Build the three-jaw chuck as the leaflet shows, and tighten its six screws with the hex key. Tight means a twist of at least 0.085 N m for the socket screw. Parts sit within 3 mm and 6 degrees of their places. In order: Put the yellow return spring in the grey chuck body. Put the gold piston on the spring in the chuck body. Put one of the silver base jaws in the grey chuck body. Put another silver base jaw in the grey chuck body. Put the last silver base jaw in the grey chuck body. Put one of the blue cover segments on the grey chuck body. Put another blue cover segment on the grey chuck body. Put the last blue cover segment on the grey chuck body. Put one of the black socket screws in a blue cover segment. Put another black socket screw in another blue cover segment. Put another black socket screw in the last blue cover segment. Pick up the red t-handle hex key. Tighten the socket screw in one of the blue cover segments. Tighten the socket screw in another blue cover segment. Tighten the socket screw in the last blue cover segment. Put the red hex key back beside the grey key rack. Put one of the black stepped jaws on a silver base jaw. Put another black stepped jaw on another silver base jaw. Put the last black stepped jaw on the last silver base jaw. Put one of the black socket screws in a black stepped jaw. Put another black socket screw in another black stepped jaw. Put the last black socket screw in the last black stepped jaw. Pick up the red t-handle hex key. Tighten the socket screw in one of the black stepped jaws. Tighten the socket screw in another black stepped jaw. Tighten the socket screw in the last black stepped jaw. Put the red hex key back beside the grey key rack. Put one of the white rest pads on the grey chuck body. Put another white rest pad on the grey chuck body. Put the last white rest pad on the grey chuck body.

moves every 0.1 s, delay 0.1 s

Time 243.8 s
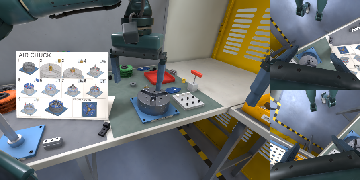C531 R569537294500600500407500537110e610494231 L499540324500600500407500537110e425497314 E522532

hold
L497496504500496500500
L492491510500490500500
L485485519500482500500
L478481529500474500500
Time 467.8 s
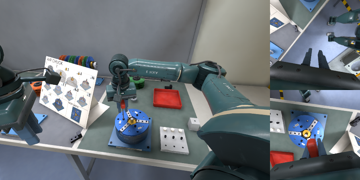C534 R484595349501600504400502490018e558548341 L436566297500600500537500407022e393501235 E463534

R498501500500559500500
R498501500500560501500
R499501501500559501500
R499501501500560501500
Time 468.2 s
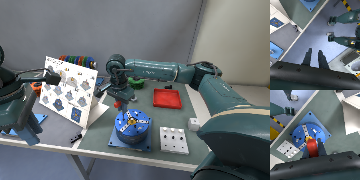C534 R484595349505600502436502577018e555549342 L436567297500600500537500407022e393501236 E463534

R499501501500560500500
R499501501501559500500e500500500
R499501501501560500500
R499501501501559501500
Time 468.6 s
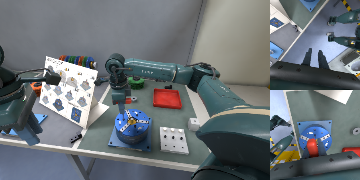C534 R483596350506600499517500599018e554549342 L436567297500600500537500407022e393501236 E463534

R500501502500560501500
R500501502500560501500
R500501501501560500500
R500501501501559500500
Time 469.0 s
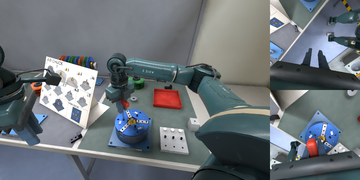C534 R484596350503600495586500551018e556551342 L436567297500600500537500407022e393501236 E463534

R500501501501557500500e506500499
R500501501500544500500
R500501501501529500500
R500501501501521500500
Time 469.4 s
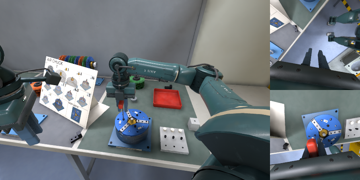C534 R484595350501600495598498482018e557550341 L436566297500600500537500407022e393501236 E463534

R500501501501520501500
R500501501500520501500
R500501501500520500500
R500501501501519500500
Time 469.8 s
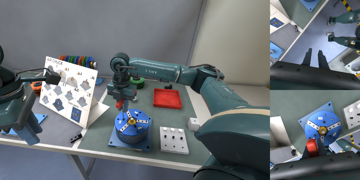C534 R484595350500600495589498455018e558551341 L436566297500600500537500407022e393501236 E463534

R500501500501519500500
R500501501500515500500
R500501501500510500500
R500501501500507500500
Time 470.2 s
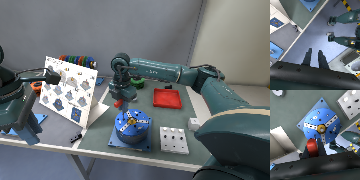C534 R484595350499600496577498437018e558551341 L436566297500600500537500407022e393501236 E463534

R500501500501507500500
R500501500501507500500
R500501501500506500500
R500500500500499500500
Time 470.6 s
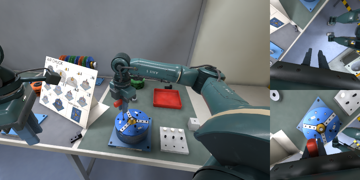C534 R484595350498600497570499428018e559551341 L436566297500600500537500407022e393501236 E463534

hold
hold
hold
hold
R500500500500496500500
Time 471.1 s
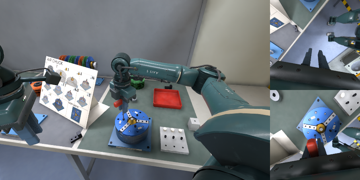C534 R484595350499600497571499430018e559551341 L436566297500600500537500407022e393501235 E463534

R500499500500492500500
R500493500
R500486500500496500500
R501483499500490500500
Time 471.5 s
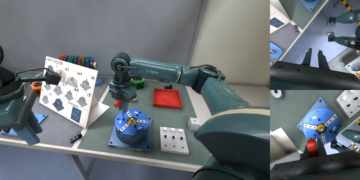C534 R484594350499600497576499435018e558550341 L436566297500600500537500407022e393501235 E463534

R502485498501482501500
R503491498501474501500
R503496498501468501500
R503500498501465500500
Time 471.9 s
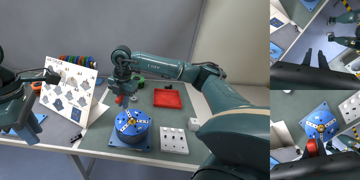C534 R485588349498600497589500455018e559549341 L436566297500600500537500407022e393501235 E463534

R504501497501463501500
R504501497501461501500
R504501497501461501500
R504501497501460501500
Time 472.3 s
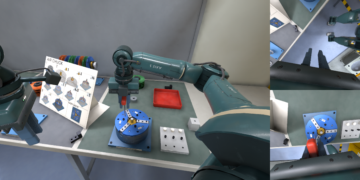C534 R486589348498600497600502507018e560549341 L436566297500600500537500407022e393501235 E463534

R504500497502460501500
R504500497502460501500
R504500497501460500500
R504500497501460500500e505496499
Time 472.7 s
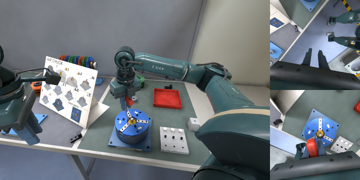C534 R488589347498600498579502561018e562549340 L436566297500600500537500407022e393501235 E463534

R503499496501459500500
R504499496501460501500
R504500497501460501500
R504500497501460500500
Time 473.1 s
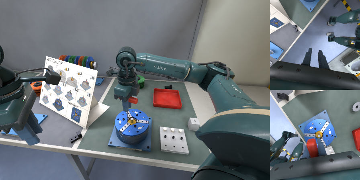C534 R490589345498600499526502597018e565548339 L436566297500600500537500407022e393501235 E463534

R504499497502460500500
R504499497502460500500
R504499497501460500500
R504499497501460500500
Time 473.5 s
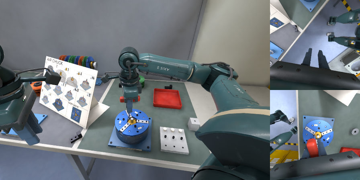C534 R491588344498600500475500597018e566548339 L436566297500600500537500407022e393501235 E463534

R504499497501460500500
R504499497501460500500
R504499497501460499500e505496499
R504499497502460499500
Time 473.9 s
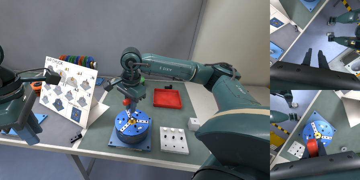C534 R493588343498600500426499567018e567548338 L436566297500600500537500407022e393501235 E463534

R504499497502460500500
R504499497501460500500
R504499497501460499500
R504500496501461499500
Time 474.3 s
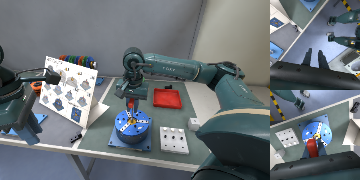C534 R495588342498600501400498508018e570547338 L436566297500600500537500407022e393501235 E463534

R504500496501461499500
R504500497501461500500
R504500497501462500500
R504500497501465499500
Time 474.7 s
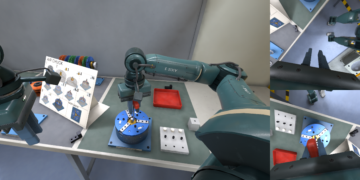C534 R496588340498600501409499459018e571547337 L436566297500600500537500407022e393501235 E463534

R503501497502469499500
R502502498501477499500
R502503499500486500500
R501502500500494500500
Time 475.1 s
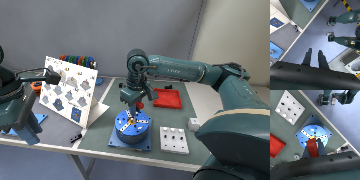C534 R498588339499600502437500423018e573547336 L436566297500600500537500407022e393501235 E463534

hold
hold
R500503499500499500500e501497500
R500507499
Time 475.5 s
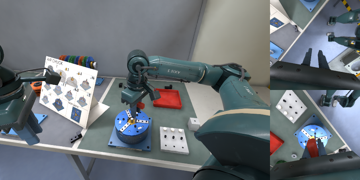C534 R498589339498600502439500421018e573547336 L436566297500600500537500407022e393501235 E463534

R500509499501499501500
R500509500
R500510500
R500509500
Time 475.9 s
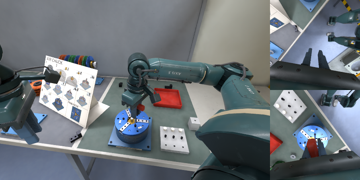C534 R498592339498600502441501420018e574547336 L436565297500600500537500407022e393500235 E463534

R500505500
hold
hold
R500502500500523500500
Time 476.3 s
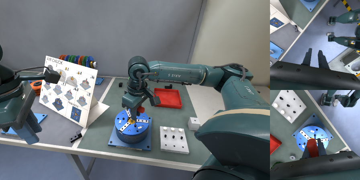C534 R498593339498600503441501420018e574547336 L436565297500600500537500407022e393500235 E463534

R499502499500547500500
R499502499500557500500
R499502500500559501500
R499501500499559501500
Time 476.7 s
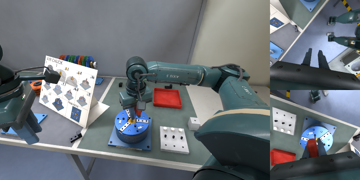C534 R498593339500600504402501480018e572548336 L436565297500600500537500407022e393500235 E463534

R498501500499560501500
R498501500500559501500
R498501500500558501500e497500501
R498501501500558501500
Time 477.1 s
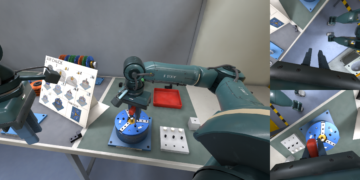C534 R497593339503600503415501553018e570549337 L436565297500600500537500407022e393500235 E463534

R498501501500559501500
R498501501500558501500
R499501501500558501500
R499501501500558501500
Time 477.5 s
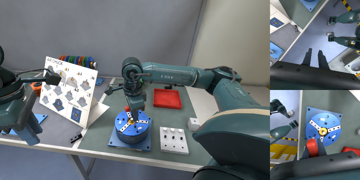C534 R497594339505600500483500599018e569550338 L436567297500600500537500407022e393501236 E463534

R499501502500559501500e501498500
R499501502500559501500
R500501502501559501500
R500501501501559501500
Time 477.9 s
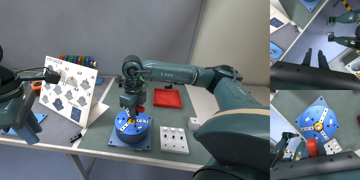C534 R497594339504600497571500571018e569549337 L436566297500600500537500407022e393500235 E463534

R500501501501559501500
R500501501500558501500
R500501501500558501500
R500501501501558501500
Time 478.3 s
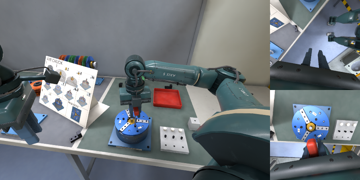C534 R497594340501600496600499505018e571550337 L436566297500600500537500407022e393500235 E463534

R501501500501559501500
R501501500500558501500e506497497
R500500500500554501500
R500499500500536500500
